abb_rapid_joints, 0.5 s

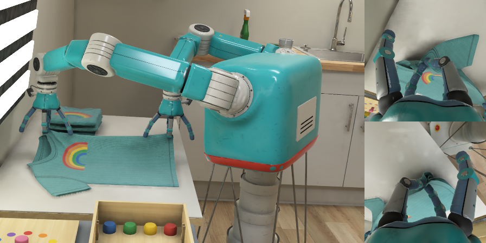R joints 109 12 -85 100 99 -75 -15, 300 85 820, 1 -1 -100, -54 84 -1, 0, tips 0 -7 120, 75 0 122, 0 6 119, -75 0 122. L joints 102 48 -110 57 -60 72 -35, 615 314 820, 0 1 -100, 55 -84 -1, 0, tips 0 7 120, 75 0 122, 0 -4 119, -75 0 122. Torso joints 311. Base. Camera -499 1511 1343, 45 -85 -28, -87 -49 8
T_ROB_R: MoveAbsJ [109.4,11.6,-85.2,99.6,99.0,-75.2,-14.7], vmax, fine, tool0;
T_ROB_R: g_MoveTo 0.1;
T_ROB_R: Set_thumb [0.0,-7.1,120.2];
T_ROB_R: Set_index [75.3,0.0,121.5];
T_ROB_R: Set_middle [0.0,6.3,119.4];
T_ROB_R: Set_ring [-75.1,0.0,122.1];
T_ROB_L: MoveAbsJ [101.8,48.0,-110.4,57.4,-60.2,72.4,-35.0], vmax, fine, tool0;
T_ROB_L: g_MoveTo 0.0;
T_ROB_L: Set_thumb [0.0,6.7,120.4];
T_ROB_L: Set_index [75.1,0.0,122.1];
T_ROB_L: Set_middle [0.0,-4.4,119.0];
T_ROB_L: Set_ring [-75.1,0.0,122.2];
Set_torso [310.9];
Set_base [0.0,0.0,0.0];

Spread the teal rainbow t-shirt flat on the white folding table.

T_ROB_R: MoveAbsJ [110.2,12.0,-84.1,99.6,100.1,-76.2,-14.9], vmax, fine, tool0;
T_ROB_R: g_MoveTo 0.0;
T_ROB_R: Set_thumb [0.0,15.2,102.3];
T_ROB_R: Set_index [75.4,0.0,121.4];
T_ROB_R: Set_middle [0.0,-24.4,90.8];
T_ROB_R: Set_ring [-75.6,0.0,122.3];
T_ROB_L: MoveAbsJ [102.4,48.3,-110.2,57.3,-60.1,73.3,-35.1], vmax, fine, tool0;
T_ROB_L: Set_thumb [0.0,-14.6,103.0];
T_ROB_L: Set_index [75.4,0.0,122.0];
T_ROB_L: Set_middle [0.0,25.5,91.0];
T_ROB_L: Set_ring [-75.0,0.0,122.3];
Set_base [-0.1,0.0,0.0];
